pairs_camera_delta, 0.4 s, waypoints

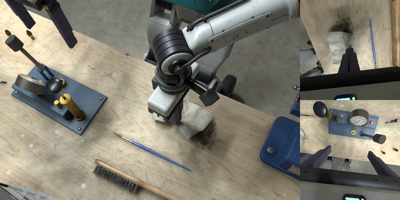R -243 -166 693, 13 44 89, -85 -41 33, 128. L 63 44 710, 9 49 87, -55 75 -36, 2. Camera 1580, -13 -44 -89

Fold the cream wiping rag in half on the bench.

R: position x=+0 y=+0 z=+0 | L: position x=+9 y=-27 z=-15 rotation rx=-10.5 ry=-5.2 rz=+4.2 grip=+2
